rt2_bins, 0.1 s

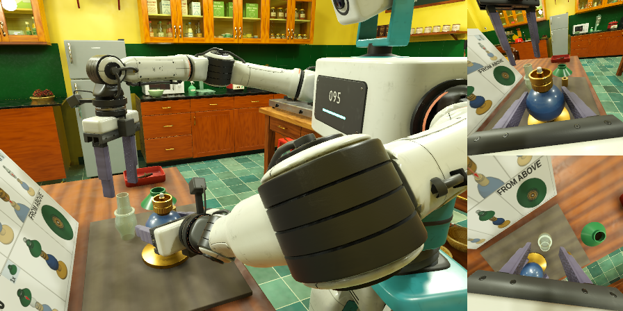R 594 -127 152, 0 0 -100, -43 -90 0, 74. L 503 -63 77, 47 -81 -34, -87 -50 0, 85. Base. Camera 414 558 435, -12 -94 -31, -99 13 -1

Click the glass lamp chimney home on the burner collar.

0 128 128 121 128 128 128 108 128 128 128 128 128 128 104 128 128 128
